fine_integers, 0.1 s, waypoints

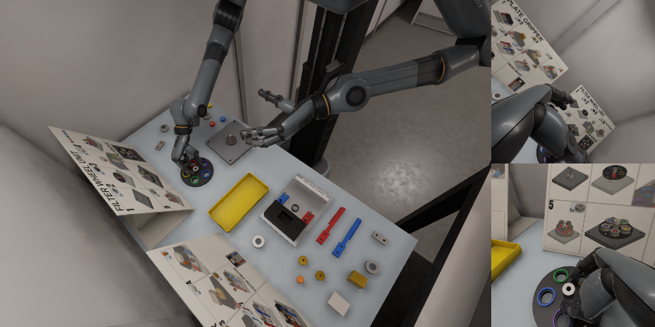R 623 -9 904, -12 54 -84, 99 6 -11, 14, tips 17 23 124, 25 61 125, 6 44 72, -13 40 64. L 470 180 1230, 44 -89 -9, -84 -45 29, 96, tips 17 13 122, 29 -106 123, 6 -107 125, -18 -107 121. Camera 718 485 1643, -29 -44 -85, -77 64 -6
62274,-899,90414,-18315,-18746,-4253,1350,1656,2264,12364,2478,6114,12466,560,4415,7199,-1313,3988,6388,47039,18041,123042,16889,-7273,12780,9600,1683,1262,12196,2906,-10595,12350,560,-10687,12460,-1799,-10704,12098

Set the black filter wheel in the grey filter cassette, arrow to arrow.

62279,-900,92416,-18315,-18761,-4277,0,1856,3964,11964,2377,4601,11962,560,4420,6808,-1315,3991,5998,47061,18014,123049,16893,-7272,12779,9600,1683,1262,12196,2906,-10595,12350,560,-10687,12460,-1799,-10704,12098
